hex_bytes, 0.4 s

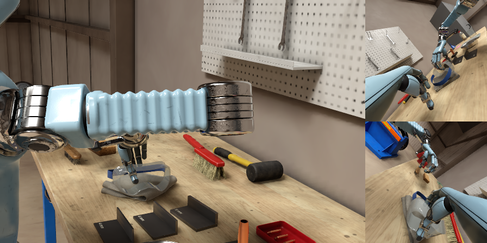R -122 421 1141, 20 98 5, -24 0 97, 76, tips 16 43 128, 25 135 127, 6 136 127, -11 136 122, -27 139 106. L -299 396 1342, 33 94 -11, -89 34 30, 40, tips 16 -61 127, 25 -118 127, 6 -117 127, -12 -118 123, -27 -120 106. Camera 498, 1 24 97, 100 -2 0

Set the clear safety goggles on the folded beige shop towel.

7B980069C8008008014BA8008008008008008008008008008008008008008008008007FF800800800801A22800800800800800800800800800800800800800800800
